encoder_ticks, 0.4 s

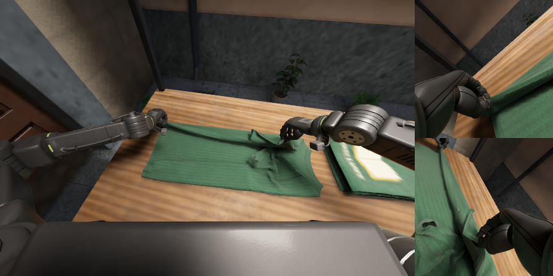R joints 111 92 -119 137 67 -51 27, 399 -282 950, 0 0 -100, 91 41 0, 0, tips 12 40 101, 19 47 105, 3 46 105, -10 42 102, -23 43 91. L joints 64 59 -88 118 17 -54 75, 538 197 874, 27 -3 -96, -96 12 -27, 0, tips 14 -37 102, 18 -50 105, 3 -48 105, -10 -44 102, -23 -46 92. Torso joints 704. Base. Head 0 56. Camera 124 -1 1362, 56 0 -83, 0 -100 0
3308,3097,694,3604,2812,1472,2360,0,12,40,101,19,47,105,3,46,105,-10,42,102,-23,43,91,2778,2725,1049,3387,2242,1438,2907,0,14,-37,102,18,-50,105,3,-48,105,-10,-44,102,-23,-46,92,704,0,0,2048,2047,2686

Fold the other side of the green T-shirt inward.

3241,3155,649,3621,2812,1569,2194,0,15,48,98,17,38,101,3,43,103,-10,42,102,-23,43,91,2735,2738,1051,3403,2155,1449,2956,0,14,-46,98,17,-41,102,4,-45,103,-10,-44,102,-23,-46,92,704,0,0,2048,2047,2685
